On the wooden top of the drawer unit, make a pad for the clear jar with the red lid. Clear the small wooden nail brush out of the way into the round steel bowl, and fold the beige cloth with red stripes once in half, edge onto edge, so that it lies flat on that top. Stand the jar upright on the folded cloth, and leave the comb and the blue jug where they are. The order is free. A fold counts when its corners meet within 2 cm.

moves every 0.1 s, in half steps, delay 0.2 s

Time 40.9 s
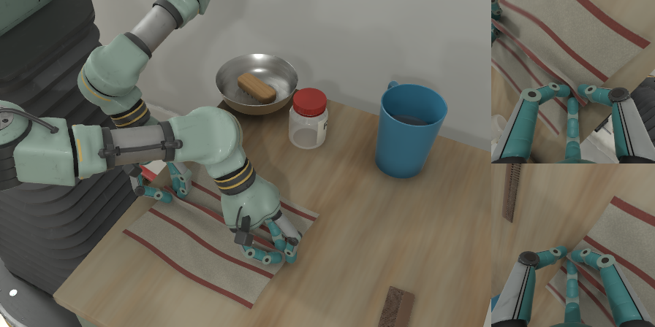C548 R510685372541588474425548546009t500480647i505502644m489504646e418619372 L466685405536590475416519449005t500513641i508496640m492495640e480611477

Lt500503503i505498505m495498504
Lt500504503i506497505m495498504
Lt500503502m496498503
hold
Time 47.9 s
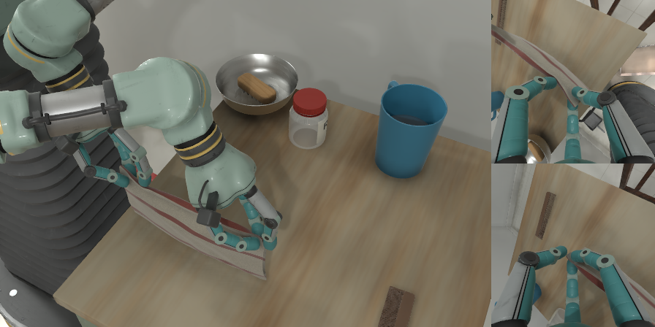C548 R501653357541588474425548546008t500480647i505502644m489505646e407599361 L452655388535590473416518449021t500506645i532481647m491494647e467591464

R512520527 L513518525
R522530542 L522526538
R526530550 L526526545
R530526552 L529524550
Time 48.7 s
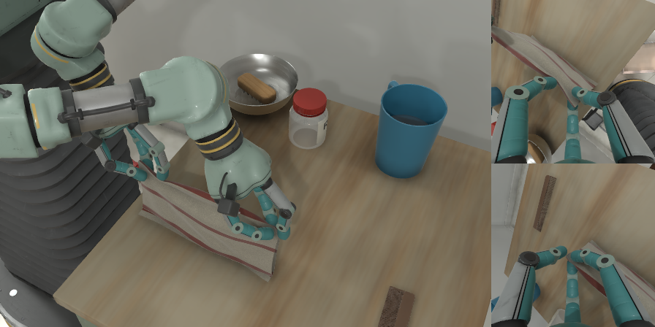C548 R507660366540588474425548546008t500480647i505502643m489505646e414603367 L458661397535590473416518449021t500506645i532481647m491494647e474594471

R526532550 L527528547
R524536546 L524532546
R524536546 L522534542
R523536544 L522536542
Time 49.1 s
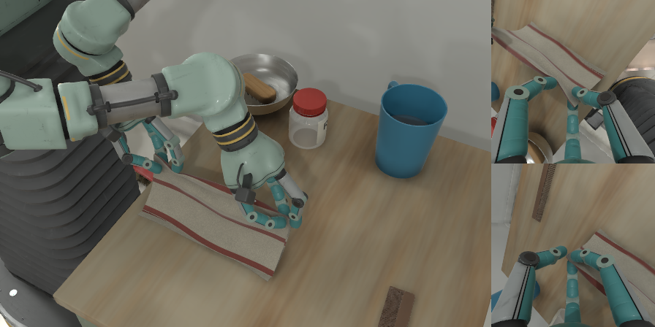C548 R512665374540588474425548546008t500480647i505502643m489505646e419606373 L462666404535590473416518449021t500506645i532481647m491494647e479597478

R523538544 L521536541
R522538542 L522536542
R523538544 L521536541
R522538542 L521534541
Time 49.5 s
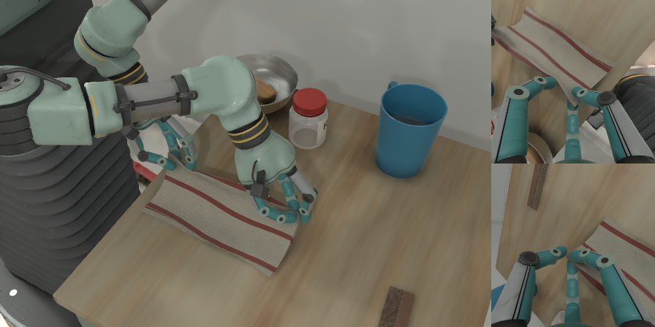C548 R517673383540588474425548546008t500480647i505502643m489505646e426612381 L467673412535590473416518449021t500506645i532481647m491494647e484601485

R521536541 L522532538
R517530536 L518528534
R513522529 L514520527
R506512520 L508510519
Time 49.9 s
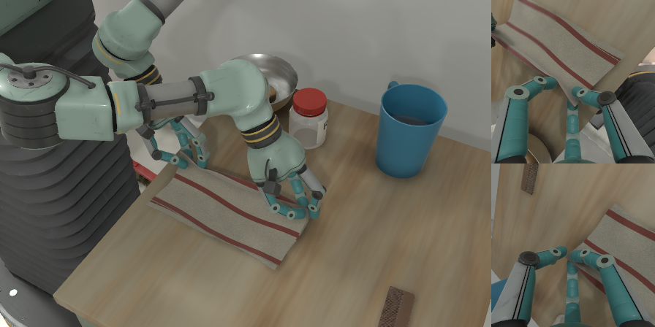C548 R521679389540588474425548546008t500480647i505502643m489505646e429616387 L471679418535590473416518449021t500506645i532481647m491494647e486604490

hold
hold
L497498499
hold
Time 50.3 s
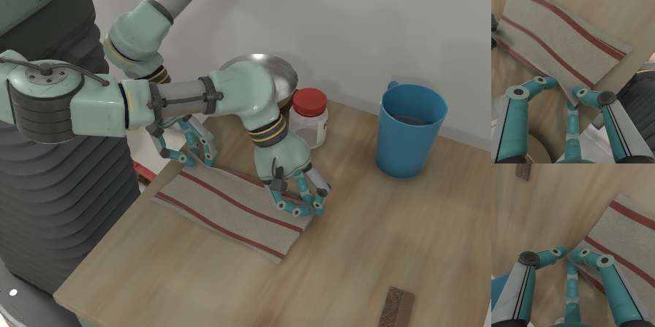C548 R523682393540588474425548546008t500480647i505502643m489505646e431618391 L473682422535590473416517449021t500506645i532481647m491494647e488606494

hold
hold
R497496499
L497498499
hold
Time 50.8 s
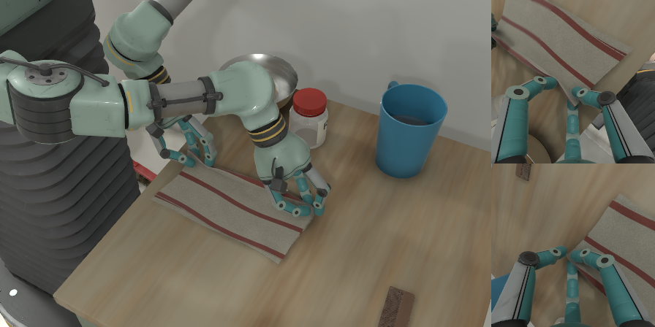C548 R523682393541588474425548545008t500480647i505502643m489505646e431618391 L473682422535590473416518449021t500506645i532481647m491494647e488606493

R496496500
hold
hold
hold
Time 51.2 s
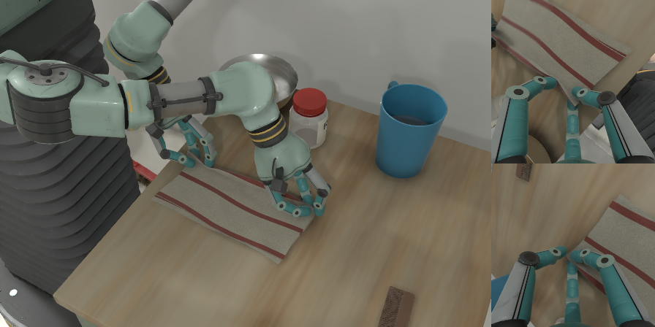C548 R523682392541588474425548546008t500480647i505502643m489505646e431618391 L473682422535590473416518449021t500506645i532481647m491494647e488606493

R498496505t500499500i516510504m492507500 L499496503t500518501i486508500m490495500
R502496508i519512504m490508500 L501496506t500521501m488494499
R503496510t500499500i517511503 L504496512t500520501m487493500
R503494510i505503501m497502501 L506496515t500504500m495498500
R501492511i499499500m501499500 L508494516t500497500m500500501
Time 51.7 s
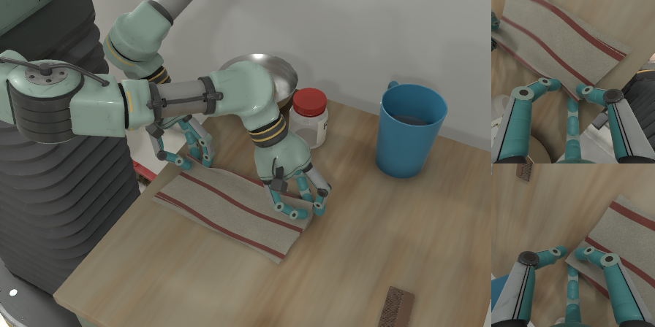C548 R523682393541588474425548546021t500480647i515508646m484509646e431618392 L473682422535590473416518449026t500519646i524486647m485491646e488606494

R501490511i497498500 L507490514t500495500
Lt500497500m502501500
hold
hold
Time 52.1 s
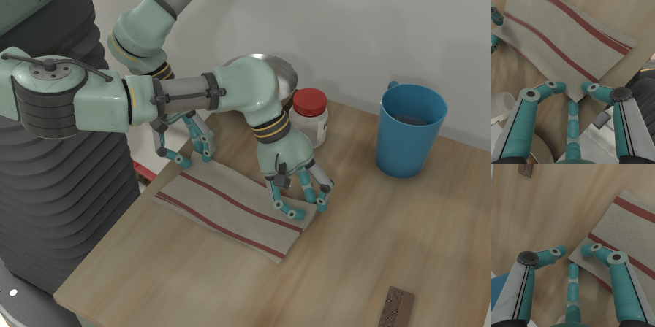C548 R524682394540588474425548546027t500479647i520511647m481511647e432618394 L475681424535590473416518449028t500523646i518489647m480489647e489606496

R496496500
hold
R496492500 L496494502t500505500i504498500m496498500
R488478495500502500500 L492478506502500504500t500513500i511494500m489494500
R478456489500504500500 L486456512506500506500t500520500i518490500m482490500
R461432478500508500500 L486426516507500510500t500525500i522487500m478487500
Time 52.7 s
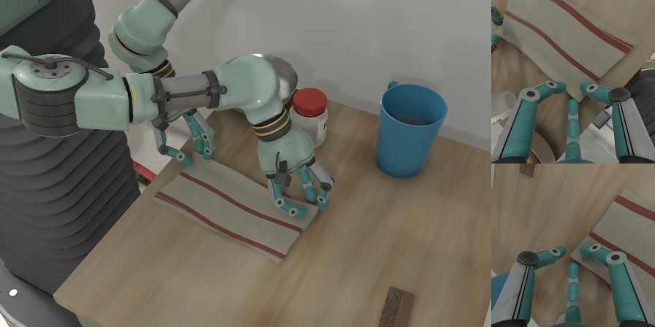C548 R525681395541588474425548545026t500479647i519511647m482511646e432617393 L475681425535590473416518449031t500524646i520489647m480489646e489605497

R444418466500510500500 L492402520511500512500t500526500i524486500m476486500
R421422453500512500500 L514386518513500516500t500519500i518489500m482489500
R404436447500512500500 L538388516514500518500
R394452441501512502500 L571410519515500519500
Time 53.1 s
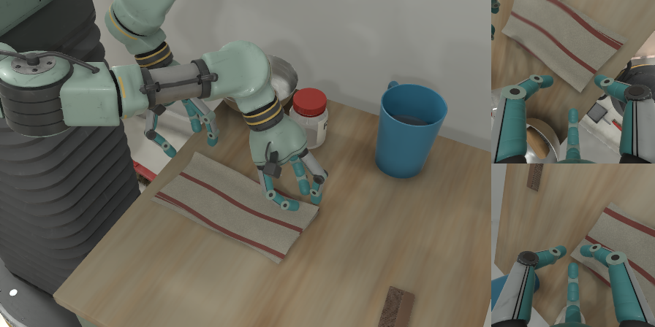C548 R520672391540587472427549548026t500479647i519511647m482511646e429611387 L473671427531592476415515449080t500550647i541476647m459476647e489598499

R390460438501512502500 L595438522514500518500i502499499
R389464439501512502500 L616464527514500518500
R387464440501512502500 L623478528513500516500
R387464440500512500500 L624486529513500516500
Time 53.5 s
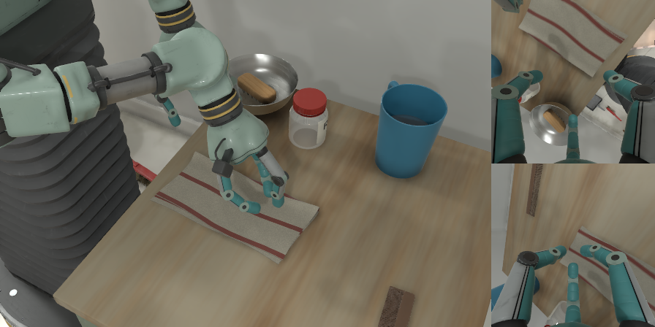C548 R503662382538587469431549553026t500479647i519511647m482511646e417602370 L483655430521597484414510451104t500560647i552470647m448470647e489588507

R386464438500512500500 L624486529513500516500
R386466438501512502500 L624488529513500516500
R389464439501512502500 L621490529513500516500
R395466442501512502500 L609506526511500512500
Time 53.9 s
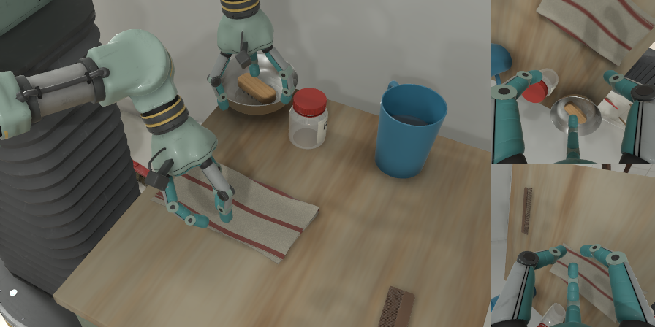C548 R481656370536587466435549558026t500479647i519511647m482511646e396596354 L507652436509599493413504451104t500560647i552470646m448470647e489587509

R405470448499510503500 L589522523510500511500
R426476462499508503500 L556534516
R448482475e458486484 L527534508
R471488488500504500500 L506524506
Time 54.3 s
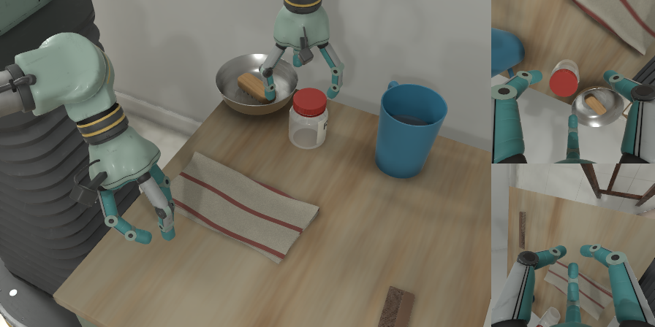C548 R464651359533587464439549563026t500479647i519511647m482511646e381593347 L525654440500600500413500451104t500560647i552470646m448470647e488591501

L500510504
R496498502
hold
hold
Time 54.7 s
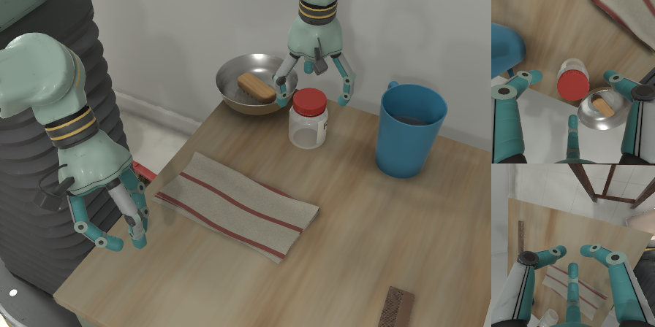C548 R459649357532587464440548564026t500479647i519511647m482511646e377591346 L527657441500600500413500451104t500560647i552470646m448470647e489592500

hold
hold
L496496505
R500496504
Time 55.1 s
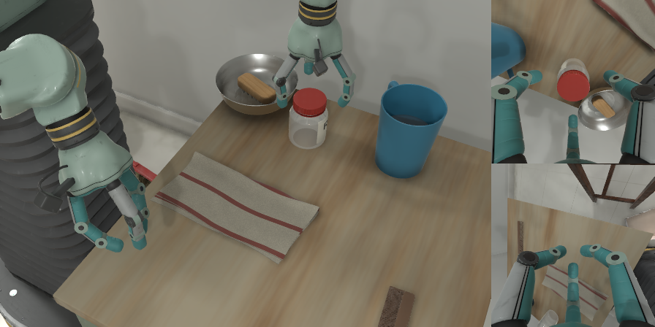C548 R459649357532588464440548564026t500479647i519511647m482511646e377591346 L527658441500600500413500451104t500560647i552470646m448470647e489592500

hold
hold
hold
L497512504t500499500i499501500
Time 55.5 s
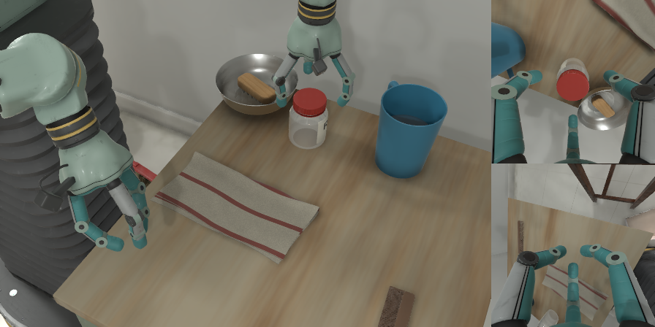C548 R459649357532588464440548564026t500479647i519511647m482511646e378591346 L527658441500600500413500451104t500560647i552470646m448470647e489592501

L497528506t500495500i494503500m505503500
L497538506t500498500i498501500m502501500
L498536505t500496500i496502500m504502500
L497522504t500501500i501499500m499500500
hold
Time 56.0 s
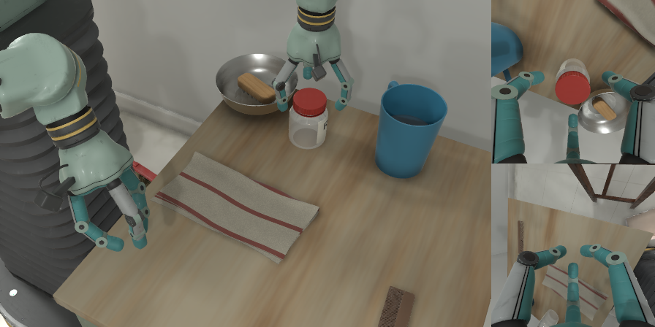C548 R459649357532588464440548564026t500479647i519511647m482511646e378591346 L527661441500600500413500451098t500557647i549472646m451471647e489594501

L496500502t500502500i502499500
hold
hold
hold
L497514504t500495500i496503500m503502500
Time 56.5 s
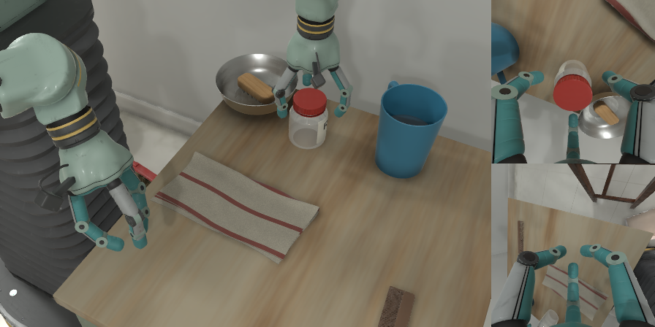C548 R459649357532588464440548564026t500479647i519511647m482511646e378591346 L527665441500600500413500451099t500558647i550471646m450472647e490596501

L497530504t500494500i495503500m504502500
L497542504m504502500
L497540504i495503500m504502500
L498526501i495503500m504502500
L496512502m504502500
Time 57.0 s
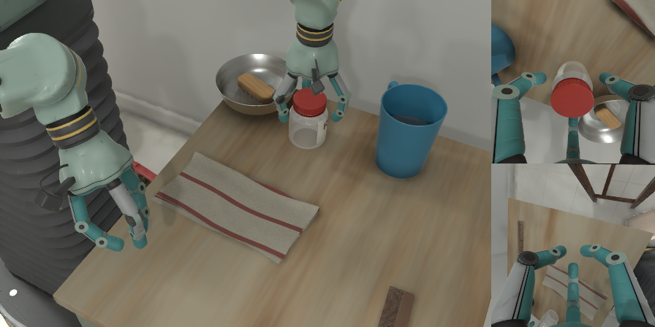C548 R459649357532588464440548564026t500479647i519511647m482511646e378591346 L527670441500600500413500451090t500552647i546474646m454473647e490600501

Lt500496500i496503500m504502500
Lt500495500i496502500m504502500
Lt500495500i496502500m504502500
Lt500495500i496502500m504503500
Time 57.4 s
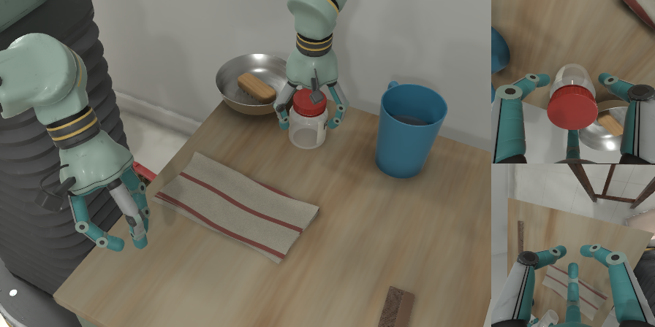C548 R459649357532588464440548564026t500479647i519511647m482511646e378591346 L527673441500600500413500451081t500550647i541477646m458476647e490601501

Lt500495500i496502500m504503500
L497498504t500495500i496502500m504503500
Lt500495500i496502500m501500500
Lt500495500i501500500
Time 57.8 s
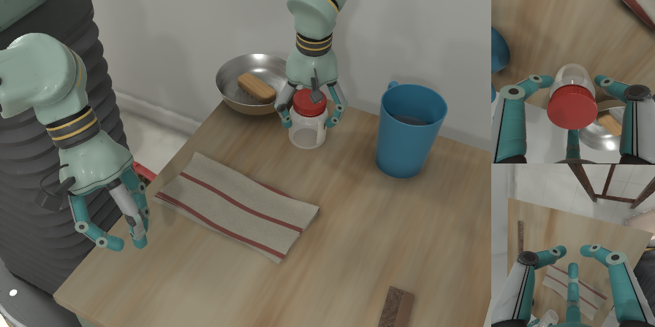C548 R459649357532588464440548564026t500479647i519511647m482511646e378591346 L527673441500600500413500451071t500544647i537479646m462478647e490601501

Lt500499500i499501500m502501500
Lt500495499i492505498m510505498
Lt500490497i484509496m516510496
Lt500486497i481510495m519511495
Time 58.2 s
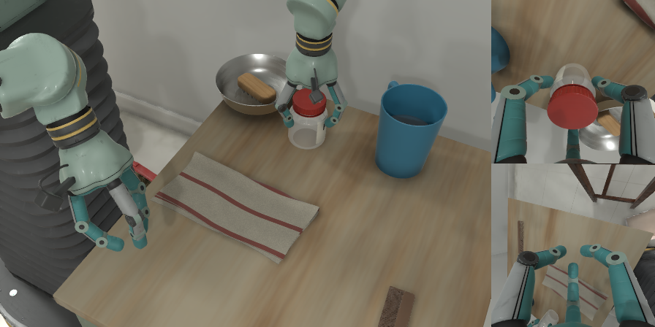C548 R459649357532588464440548564026t500479647i519511647m482511646e378591346 L527673441500600500413500451068t500541647i537479647m463478647e490601501

Lt500487497m517510495
L496484502500502500500
L496462502500504500500
L485440490500506500500
